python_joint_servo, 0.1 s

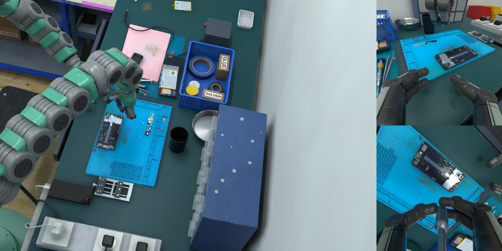R joints -6 21 -16 6 14 29 -69, 686 152 104, 0 0 -100, -24 97 0, 2, tips 0 -10 130, 12 7 130, -12 11 131. L joints 17 15 30 26 21 14 -43, 611 279 51, 47 -72 -51, -84 -54 0, 40, tips 0 29 145, 12 -28 146, -12 -28 147. Camera 455 -762 1531, 26 48 -84, 95 -29 13
right.servo_j([-0.097, 0.370, -0.286, 0.108, 0.246, 0.511, -1.204])
right.gripper.move(0.002)
right.move_thumb(0.000, -0.010, 0.130)
right.move_index(0.012, 0.007, 0.130)
right.move_middle(-0.012, 0.011, 0.131)
left.servo_j([0.297, 0.261, 0.519, 0.460, 0.367, 0.253, -0.752])
left.gripper.move(0.040)
left.move_thumb(0.000, 0.029, 0.145)
left.move_index(0.012, -0.028, 0.146)
left.move_middle(-0.012, -0.028, 0.147)

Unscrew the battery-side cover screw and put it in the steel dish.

right.servo_j([-0.169, 0.369, -0.228, 0.110, 0.206, 0.514, -0.852])
right.gripper.move(0.000)
right.move_thumb(0.000, -0.008, 0.128)
right.move_index(0.012, 0.004, 0.128)
right.move_middle(-0.012, 0.009, 0.129)
